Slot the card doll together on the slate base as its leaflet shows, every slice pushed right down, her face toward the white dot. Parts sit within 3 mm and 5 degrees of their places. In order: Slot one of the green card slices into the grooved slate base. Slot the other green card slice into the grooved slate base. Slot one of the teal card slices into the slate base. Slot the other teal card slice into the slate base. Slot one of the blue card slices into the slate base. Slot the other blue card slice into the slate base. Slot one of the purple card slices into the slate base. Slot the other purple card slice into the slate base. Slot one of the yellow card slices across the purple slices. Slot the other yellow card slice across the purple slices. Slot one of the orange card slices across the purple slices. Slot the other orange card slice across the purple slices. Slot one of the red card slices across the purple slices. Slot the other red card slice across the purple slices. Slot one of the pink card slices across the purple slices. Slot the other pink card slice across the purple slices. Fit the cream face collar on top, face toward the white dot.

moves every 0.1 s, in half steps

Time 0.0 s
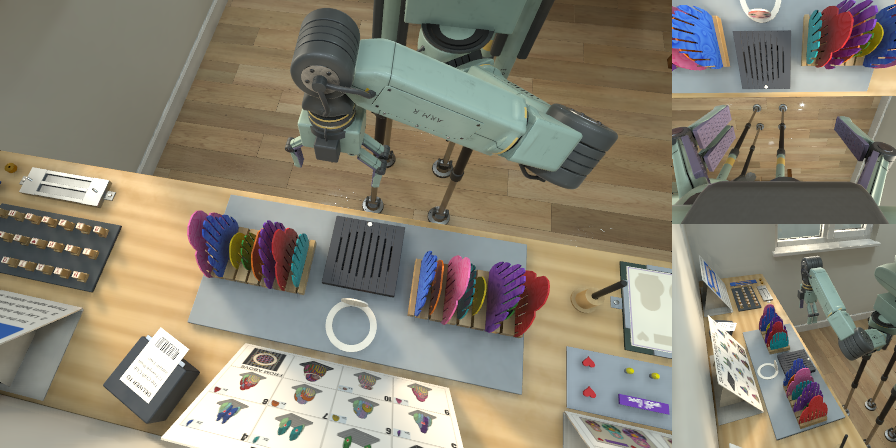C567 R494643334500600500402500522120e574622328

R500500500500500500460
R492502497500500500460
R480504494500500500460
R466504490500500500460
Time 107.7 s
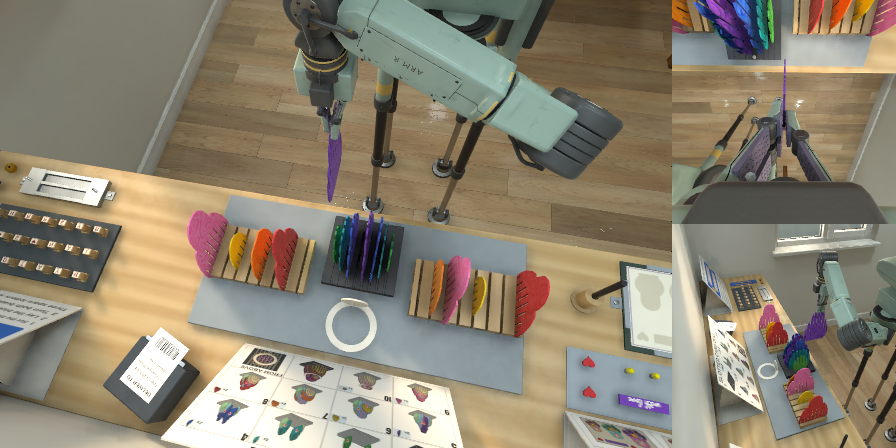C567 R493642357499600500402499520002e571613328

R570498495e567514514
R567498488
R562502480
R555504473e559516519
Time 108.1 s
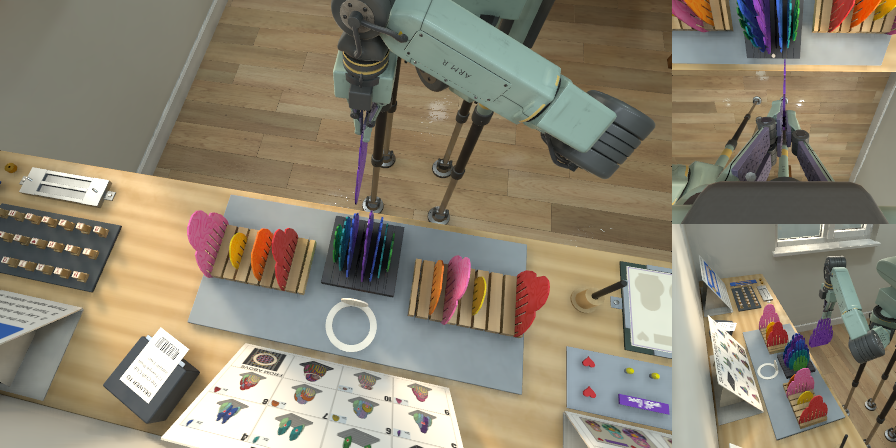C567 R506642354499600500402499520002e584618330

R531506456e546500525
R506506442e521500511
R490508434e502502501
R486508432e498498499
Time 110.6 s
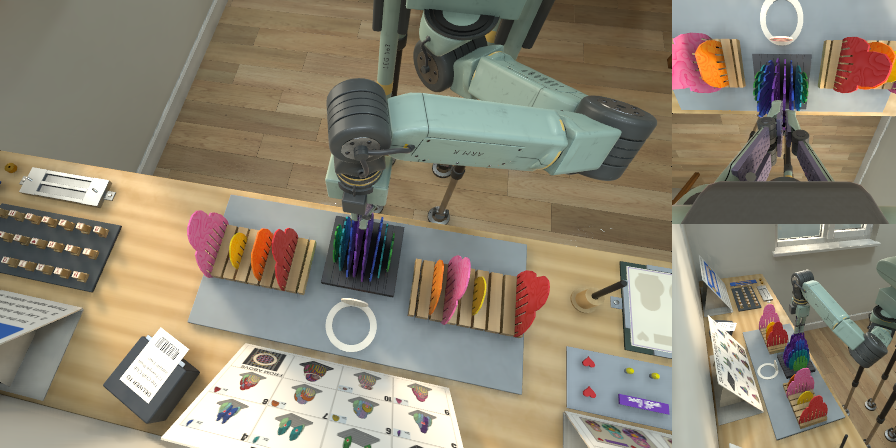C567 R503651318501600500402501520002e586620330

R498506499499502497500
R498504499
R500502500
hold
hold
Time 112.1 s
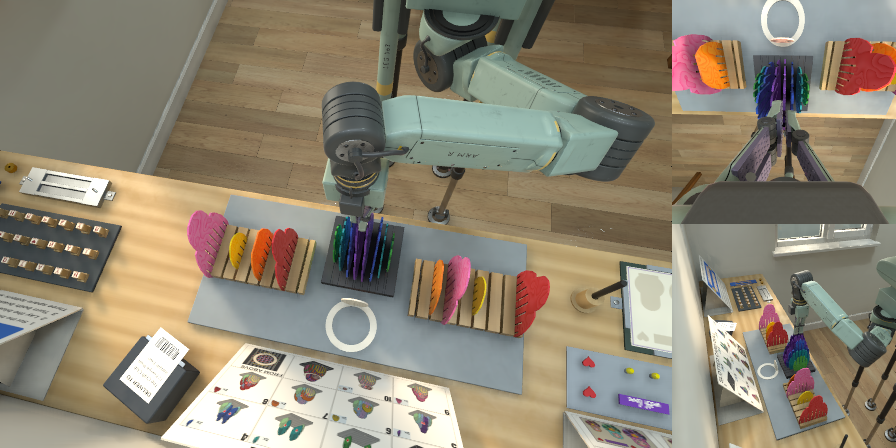C567 R502653318503600499402503520002e585620330

R500506500
R500506500
R500510500
R500512500
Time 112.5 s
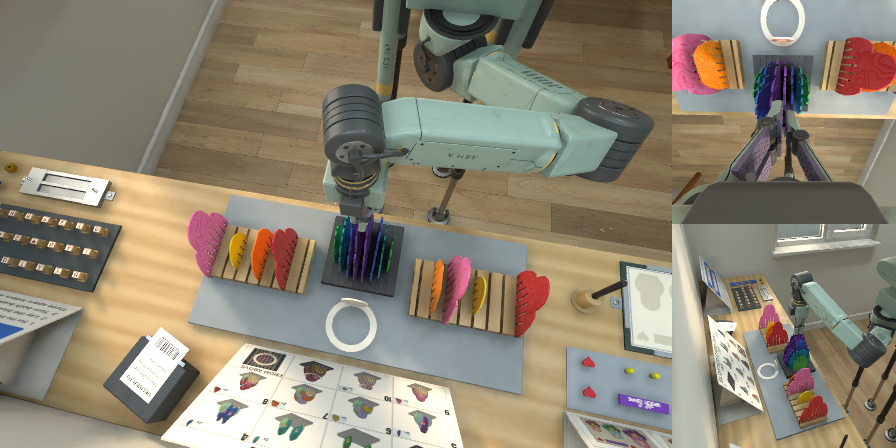C567 R502654318503600499402503520002e586620330

R501510498
R499508497
R498506499
R498506499
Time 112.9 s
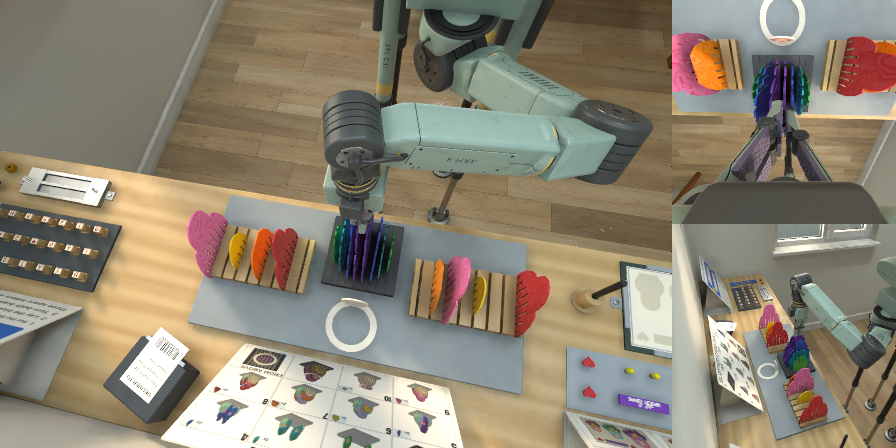C567 R502655318503600499402503520002e586621329

R500508500
R500508500
hold
R499508497
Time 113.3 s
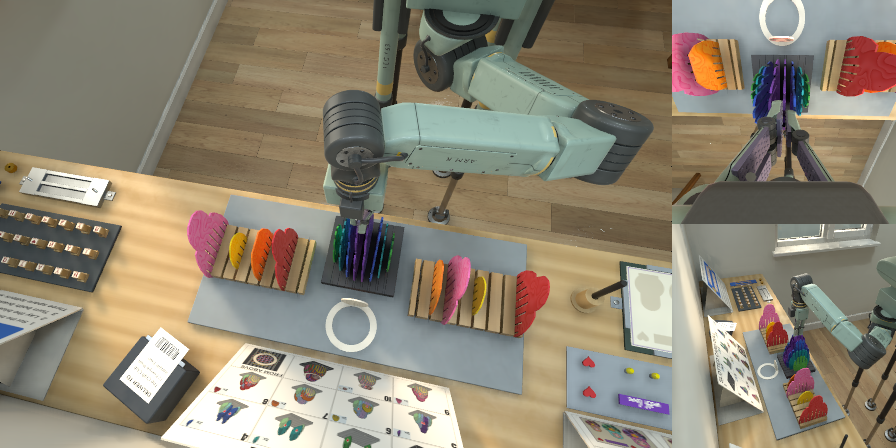C567 R502656318502600499402503520002e586621329

hold
R500500500
hold
hold
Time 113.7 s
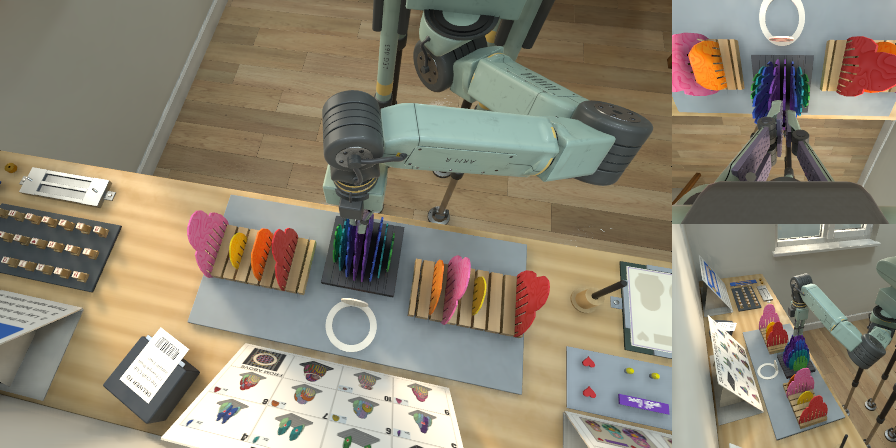C567 R502656318502600499402503520002e586621329

hold
hold
hold
hold
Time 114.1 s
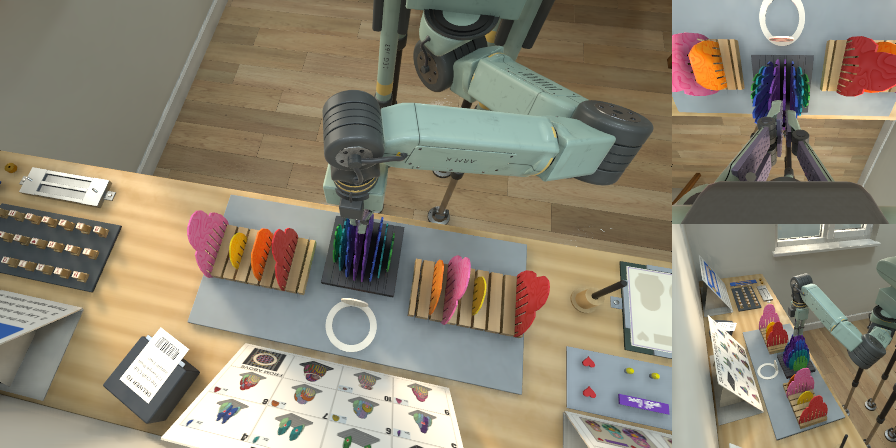C567 R502656318502600499402503520002e586621329

R500500500500500500514
hold
R500500500500500500505
hold
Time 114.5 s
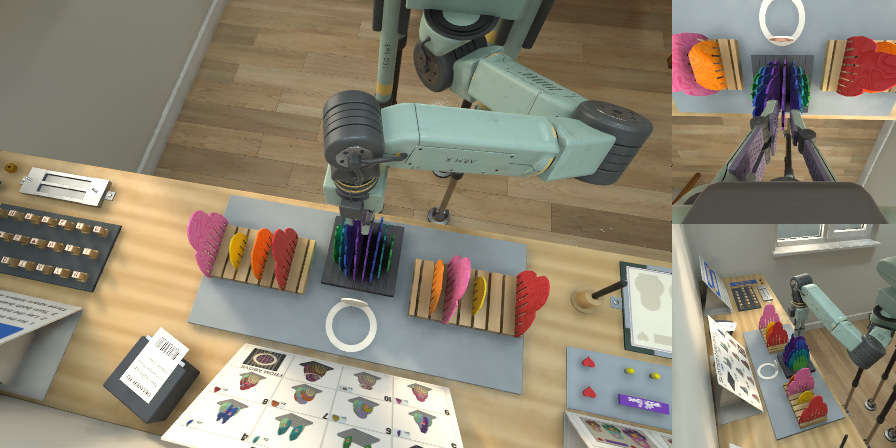C567 R502656318502600499402503520015e586621329

hold
R500488500
R500472500
R486462500
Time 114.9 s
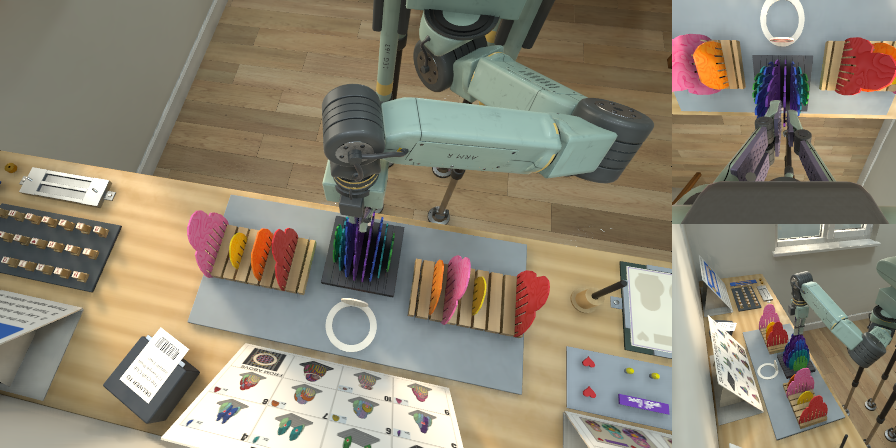C567 R502652318502600499402502520007e585620330

R467462500
R448474500500500500500
R433492500
R426504500
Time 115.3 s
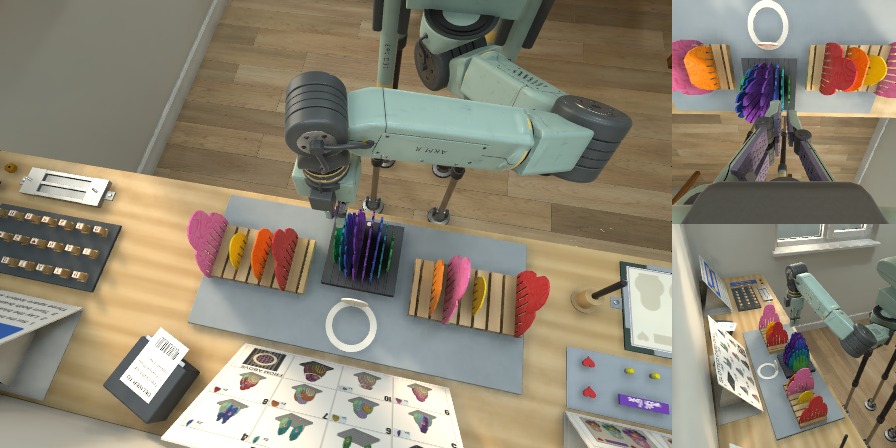C567 R492648318502600499402502520007e576616328

R426506500501500503500
R423506501
R423506501
R423506501499500502500
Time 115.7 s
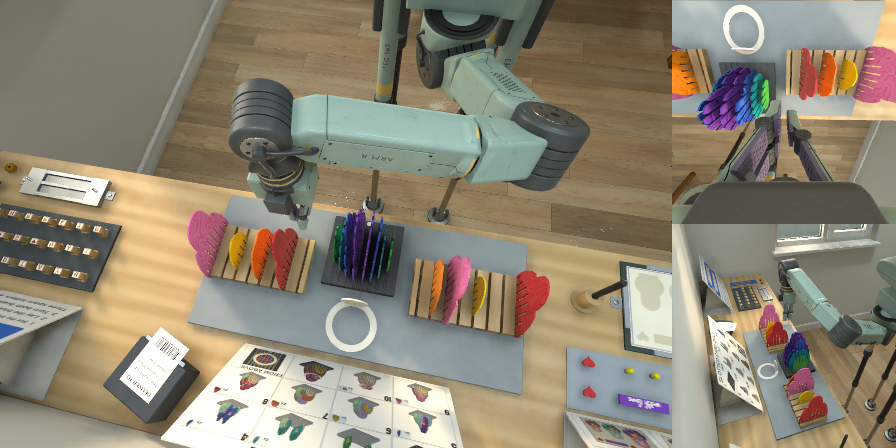C567 R475649318502600500402502520007e562615325

R425506499
R425506499
R426508500501500503500
R426514500
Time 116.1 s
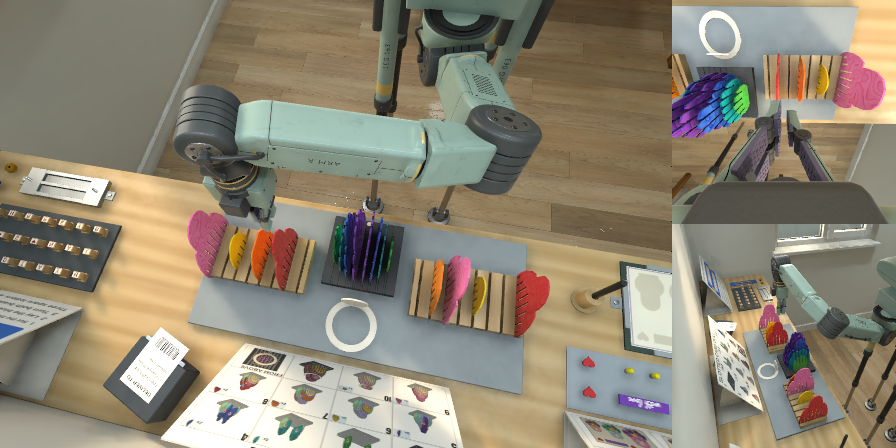C567 R461650318501600500402501520007e547615324

R431524501
R435534501
R440542502
R444548502
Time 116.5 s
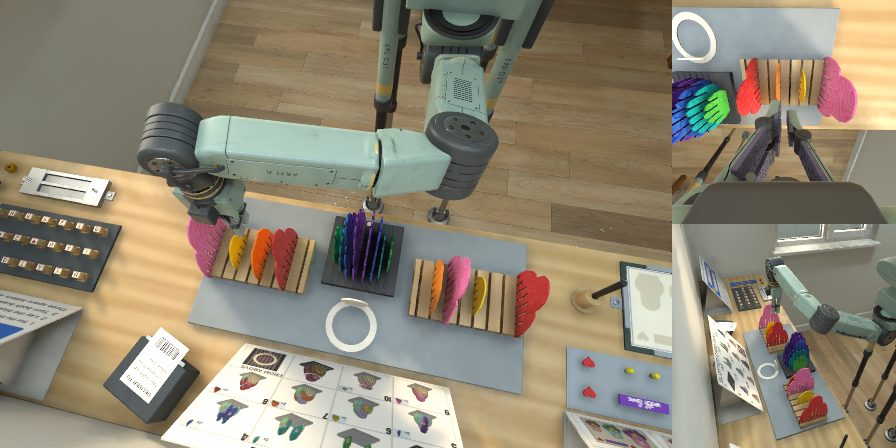C567 R446658318501600500402501520007e535618324

R444550502
R454544502
R466534502499500502500
R483518501
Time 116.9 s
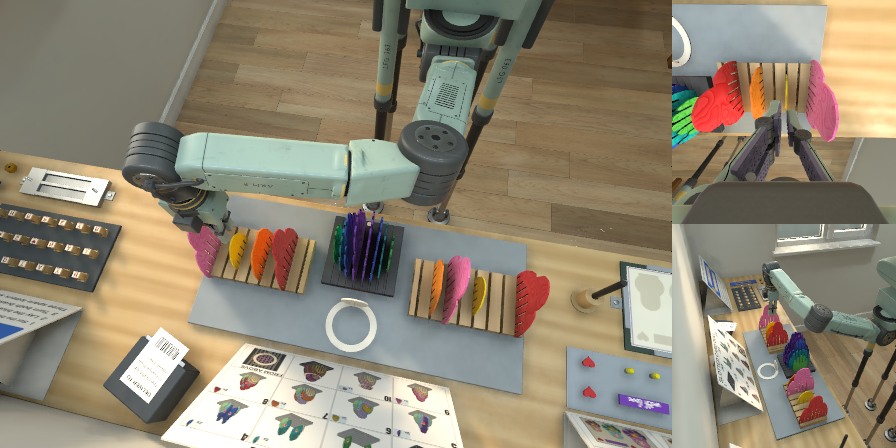C567 R438666318501600500402500520007e526623324

R494508501
hold
R500500500
hold
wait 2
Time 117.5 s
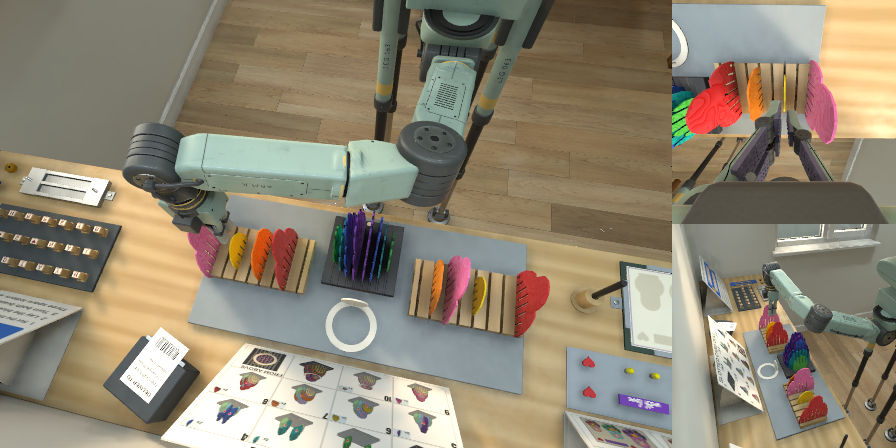C567 R437667318500600500402500520007e526623324

R499508502500500500505
R501518503
R501530503
R501536503
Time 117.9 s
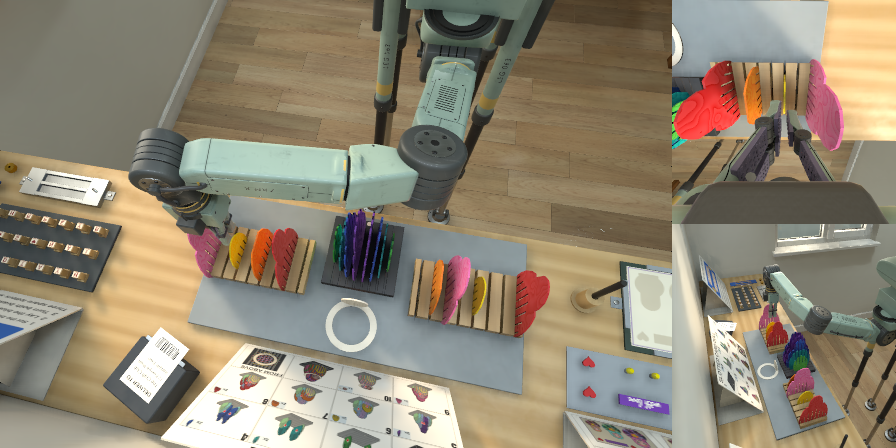C567 R437671319500600500402500520007e526625323

R501540503
R499540502e506510494
R499540502
R502538501
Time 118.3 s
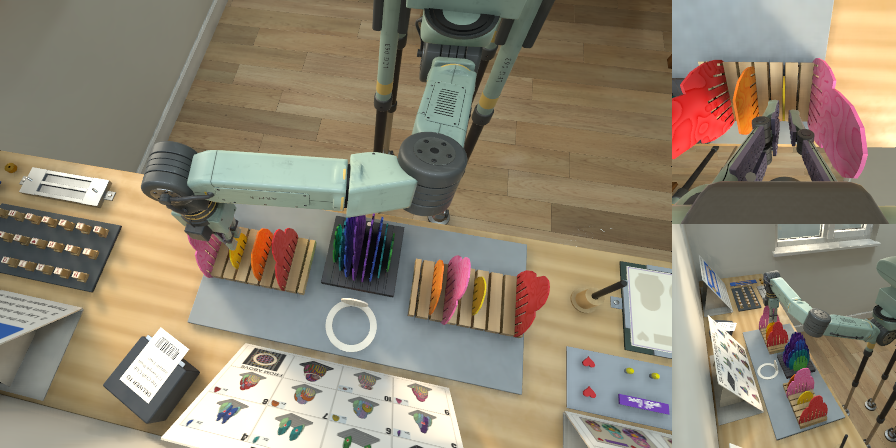C567 R437679319500600500402500520012e527627322

R502534501
R501522498
R500510500
hold
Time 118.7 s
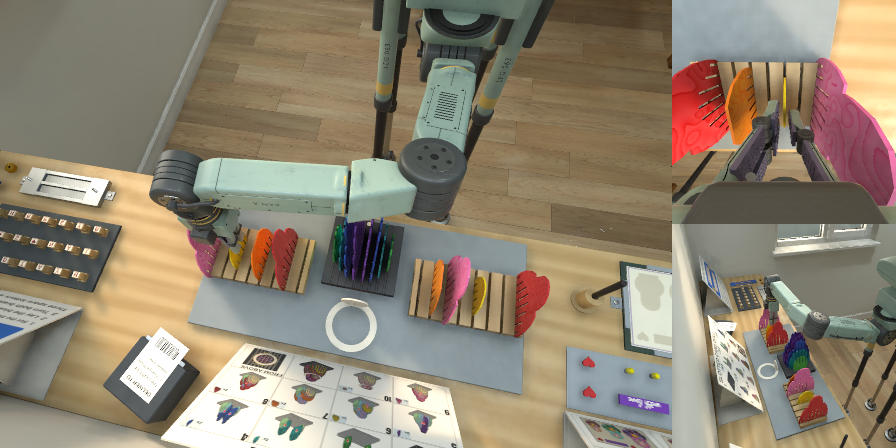C567 R438683319500600500402500520012e528630321

hold
hold
R500500500500500500488
hold
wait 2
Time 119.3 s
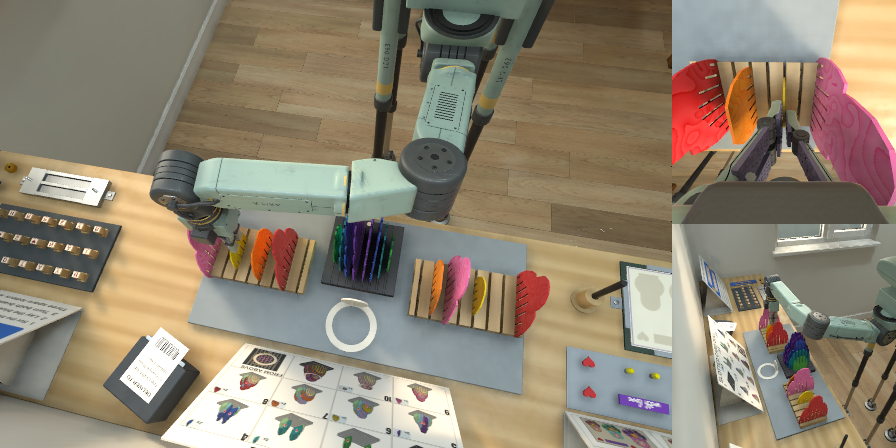C567 R438683319500600500402500520003e528630321

hold
hold
hold
hold
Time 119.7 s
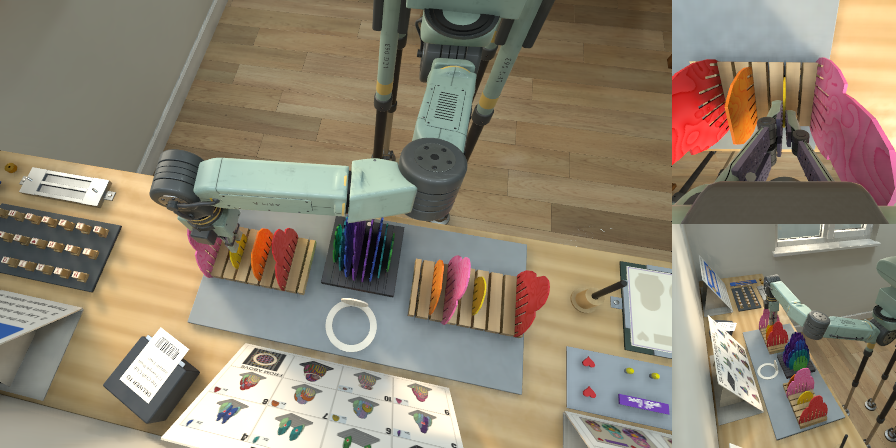C567 R438683319500600500402500520003e528630321

R500486500
R501470503
R502454511
R505448518500496500500
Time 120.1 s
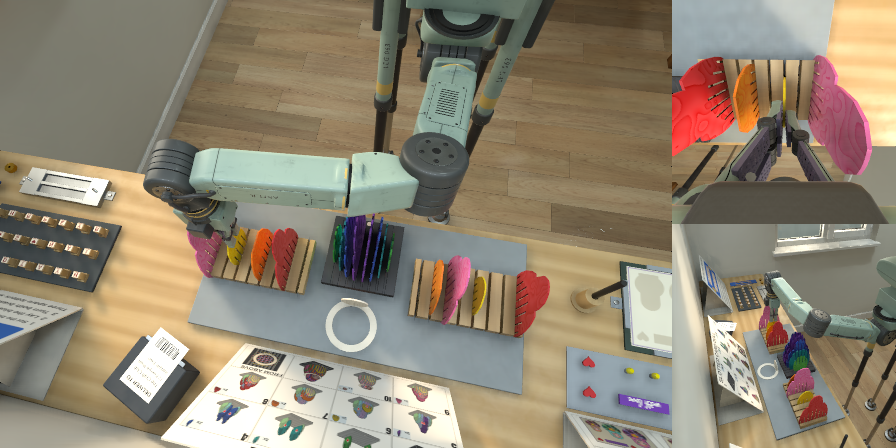C567 R438677321500600500402500520002e528627322

R510450533500492500500
R513460546500488500500
R516468553500488500500
R518468554500486500500
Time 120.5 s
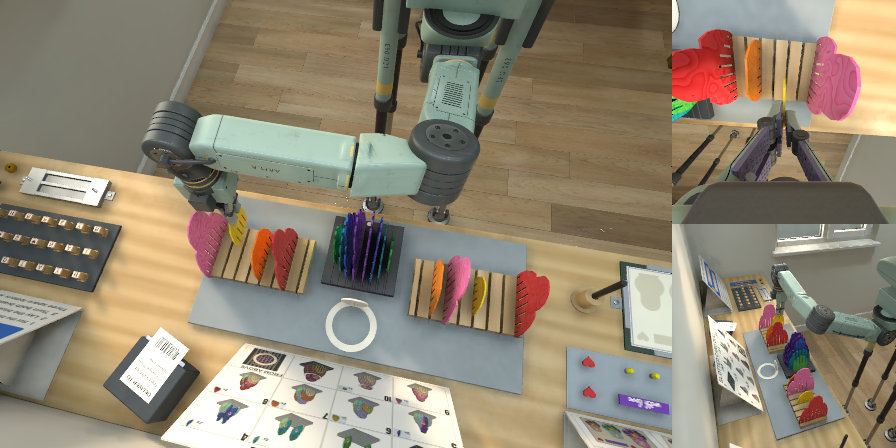C567 R441669330499600499401500512002e530622324

R518466554501486498500
R518466554501486498500
R516466553501488498500
R519468552502488501500e507488504
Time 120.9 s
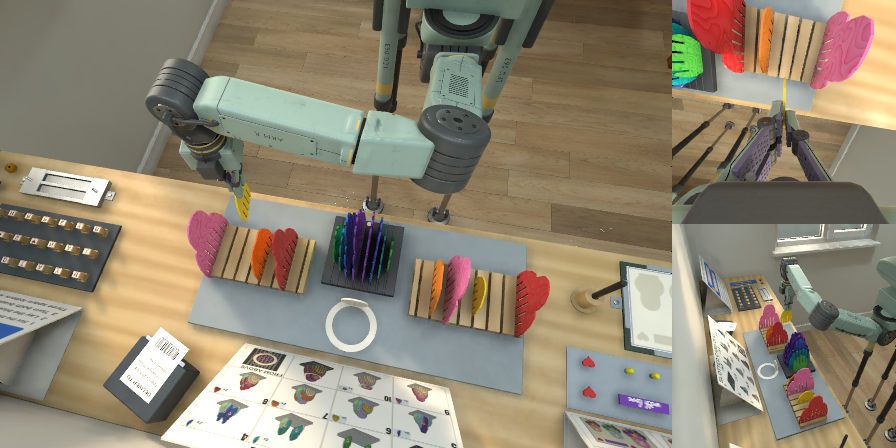C567 R444661341500600499400500503002e532616325

R525468547502484501500e508502498
R532472539500480500500e517500499
R535478527501472498500e525488502
R535486515501466498500e531482503
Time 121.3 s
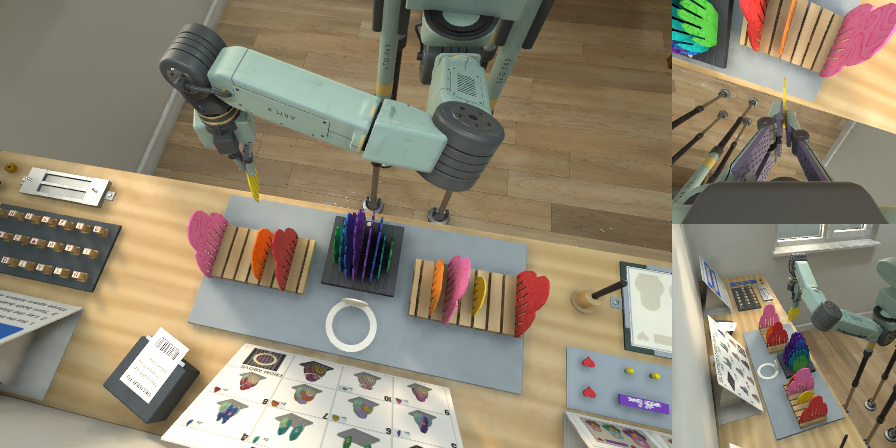C567 R451656348500600499401500486002e535615326

R539490506501464498500e532496494
R539494501501464498500e533512490
R544494497502462501500e539510491
R547496497500462500500
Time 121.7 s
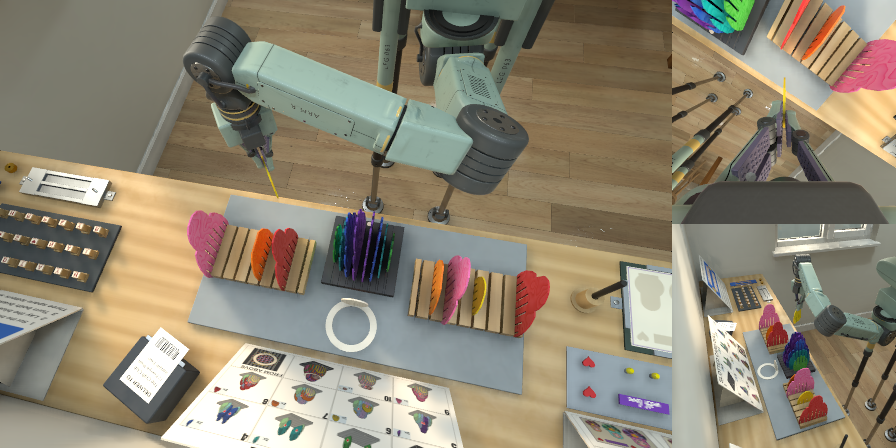C567 R458655349500600500407500463002e543615324

R548496495500464500500
R545496496501464498500
R545496496501462498500
R546494498501462498500e544500502
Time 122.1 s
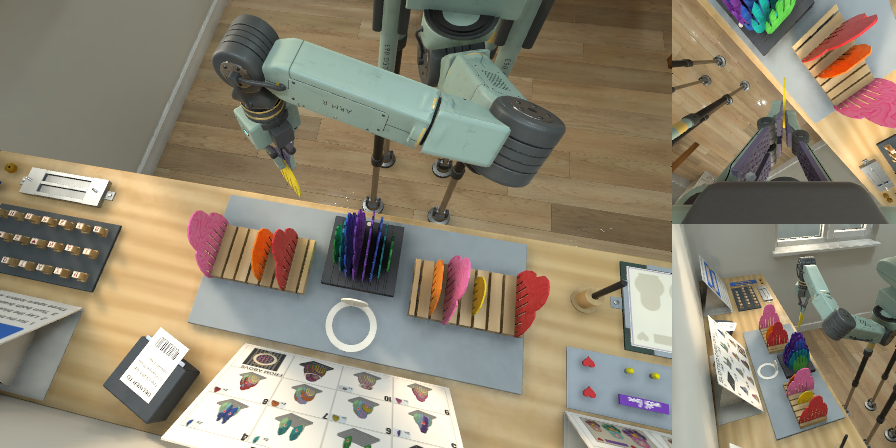C567 R469654348500600500422500437002e553613325

R547494497500462500500e539516494
R545496496500464500500e542512498
R546496494500462500500e546498506
R544496495501462498500e546488513
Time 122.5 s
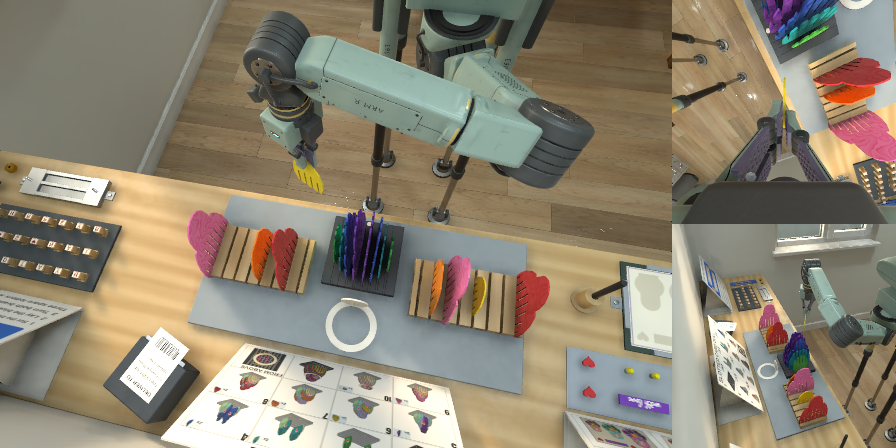C567 R477653347499600499439499421002e562614325

R542498494501464498500
R543500492500466500500
R551498490500472500500
R561498486500480500500
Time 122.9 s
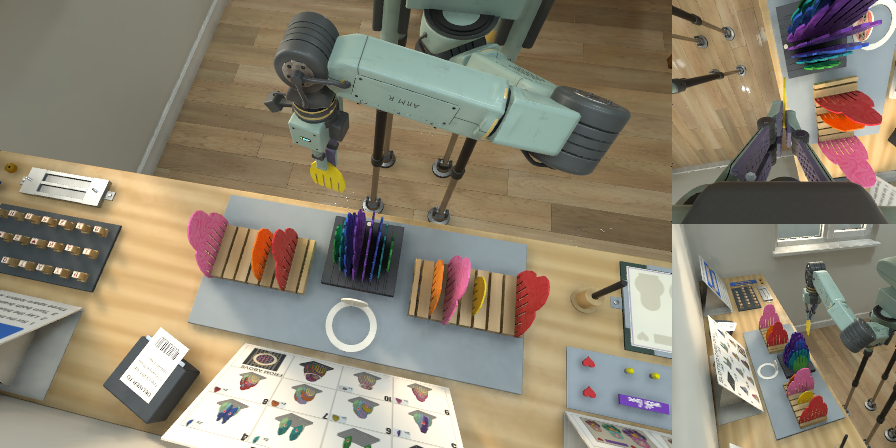C567 R488653345499600499461499408002e573613329

R563500483501484498500
R561502482501484498500
R560502481501482498500
R561502479500482500500
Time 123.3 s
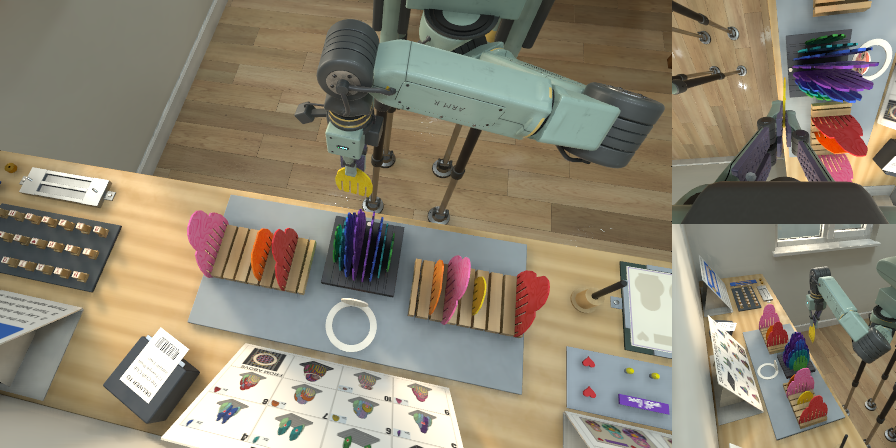C567 R501653341500600500472500404002e586616332

R554504471500484500500
R542504463501488498500e543502525
R521504463e523494517
R505504470498498499500
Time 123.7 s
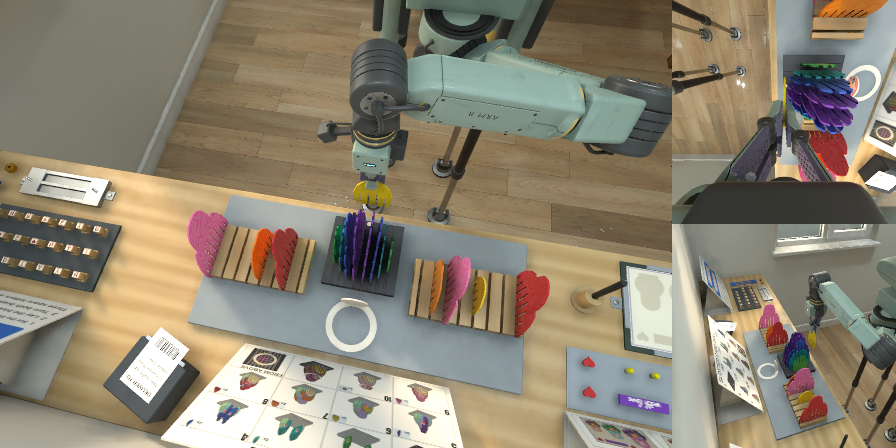C567 R508654335500600501479501402002e595617337

R496504483
R497502493
hold
hold
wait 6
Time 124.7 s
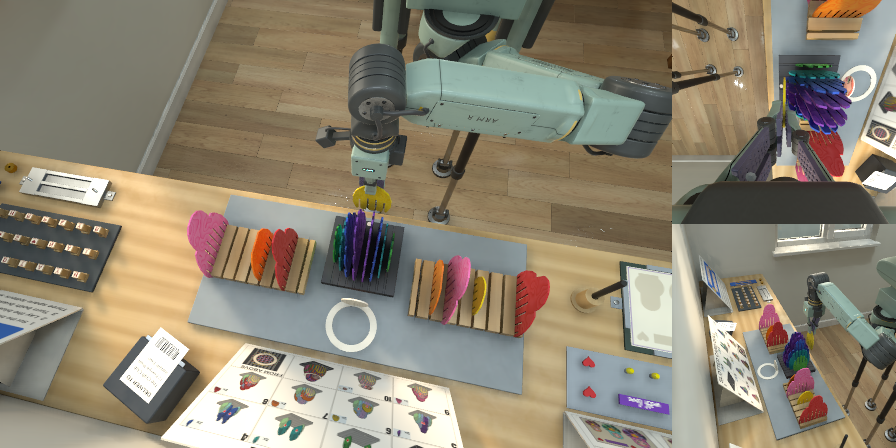C567 R508654333500600500479500402002e595617337

R498500496
R497502493
R495504492
R494506494
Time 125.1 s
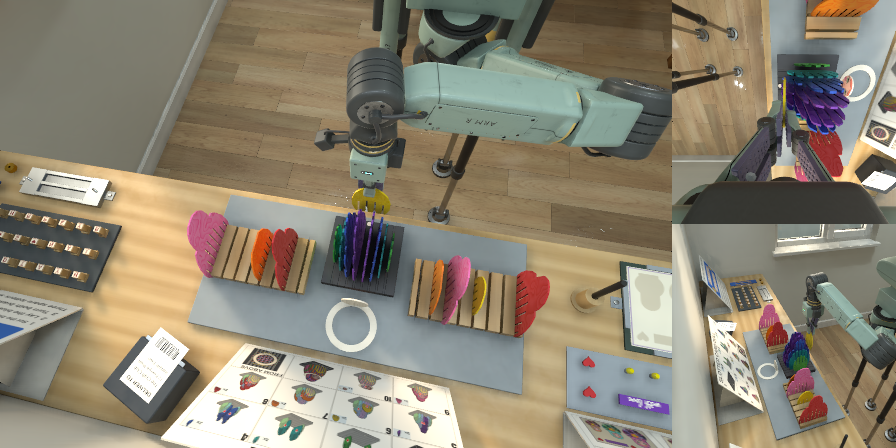C567 R507655332500600500479500402002e594617336

R496508495
R498510496
R499512497
R500512500
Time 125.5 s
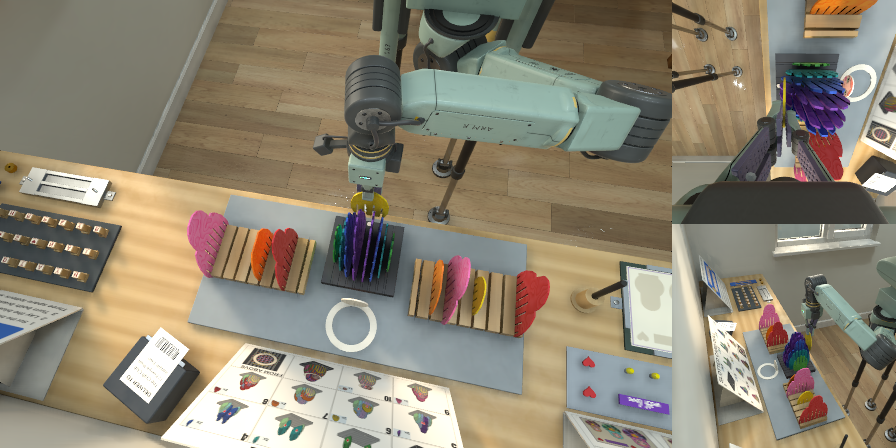C567 R507657331500600500479500402002e594618336

R500512500
R500512500
R500512500502498501500
R500512500
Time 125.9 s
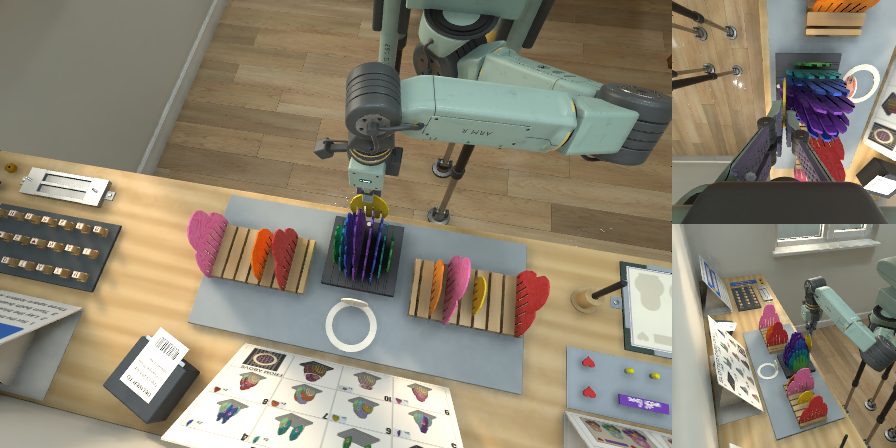C567 R507659331500600500480500402002e595619335

R500512500500500500500
R500512500
R500510500
R500512500
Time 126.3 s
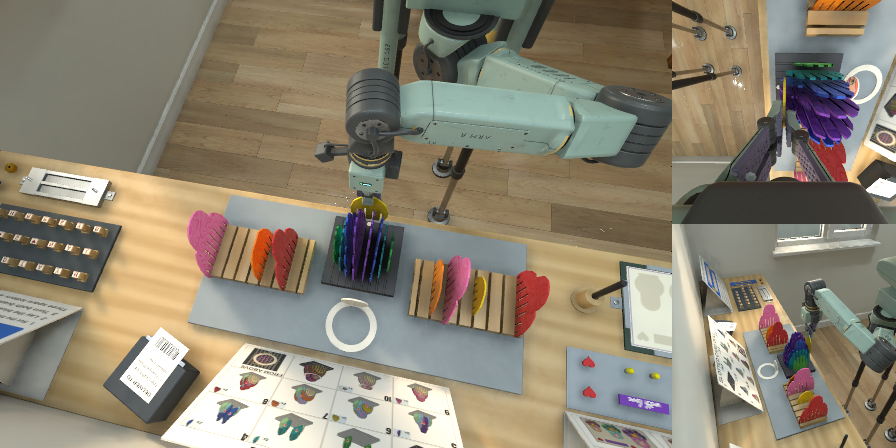C567 R507662331500600500480500402002e595620335

R500512500
R500510500
R500508500
R500506500
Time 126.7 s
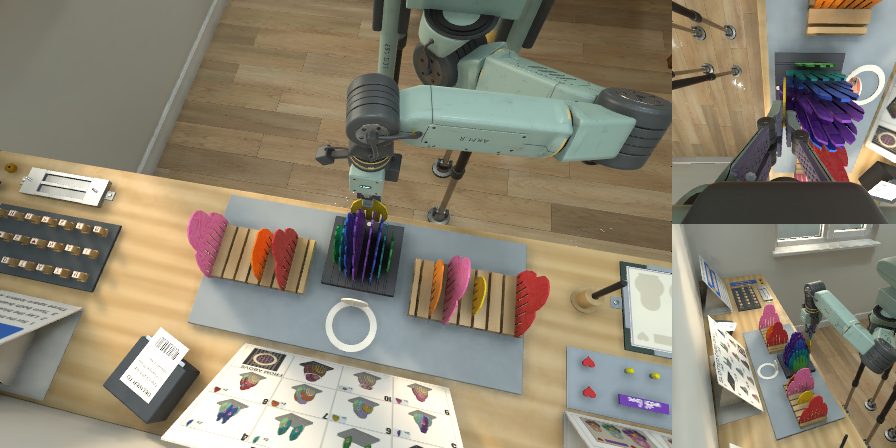C567 R507664331500600500480500402002e595621335

hold
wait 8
R500502500
R500504500
R500506500
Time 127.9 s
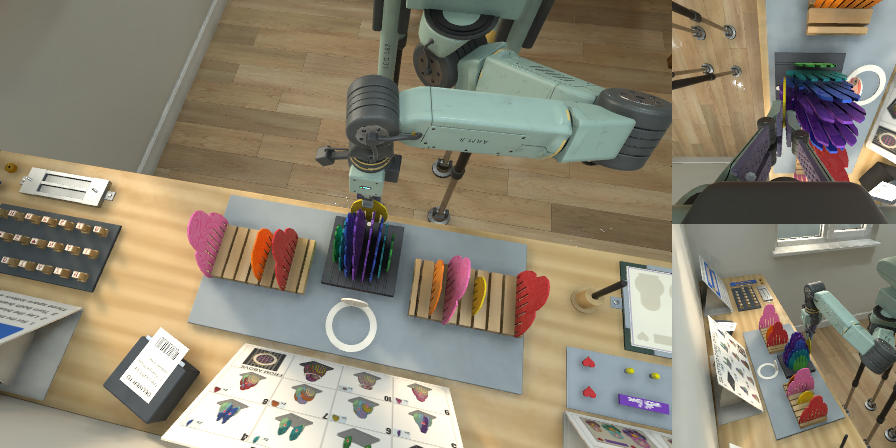C567 R507664331500600500480500402002e595621335

hold
R500504500
R500504500
R500506500
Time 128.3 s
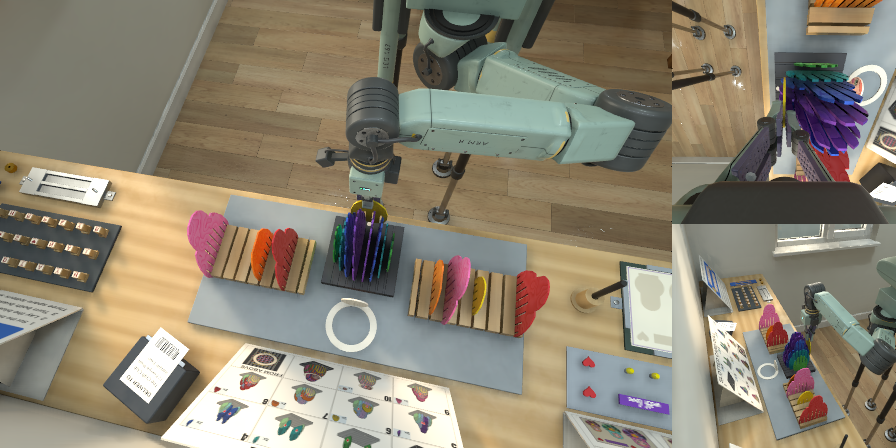C567 R507665331500600500480500402002e595622334

R500506500
hold
R500504500
R500504500
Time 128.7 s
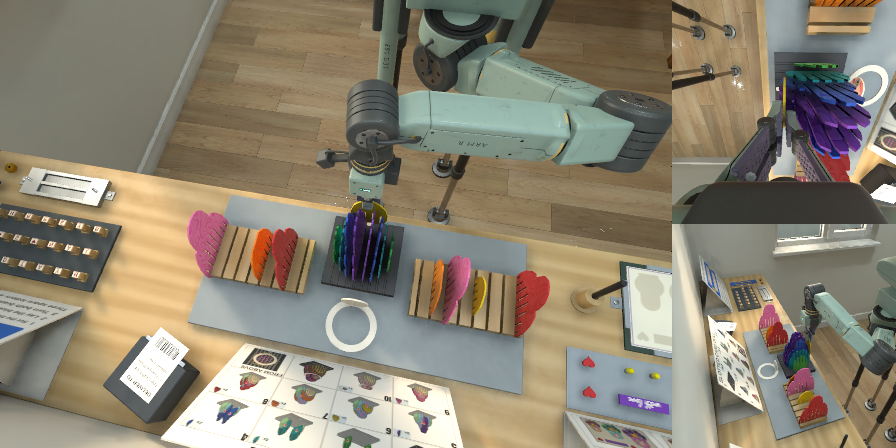C567 R507666331500600500480500402002e595622334

R500506500
R500504500
R500504500
R500504500
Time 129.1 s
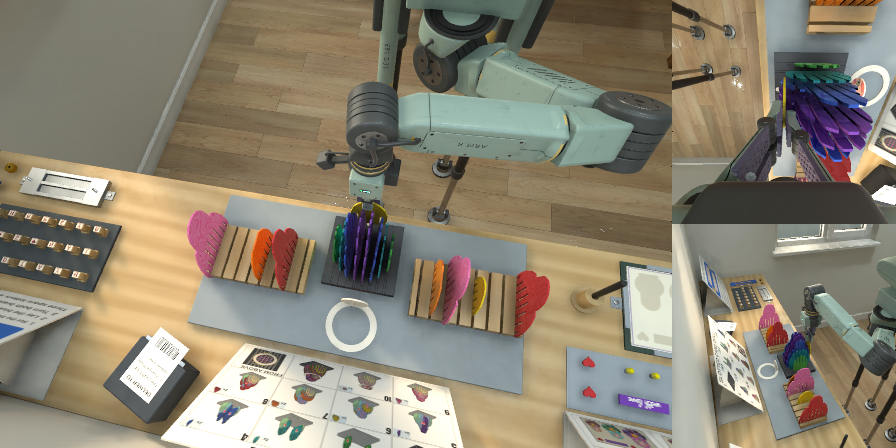C567 R507667331500600500480500402002e596623334

R500506500
hold
R500504500
R500504500
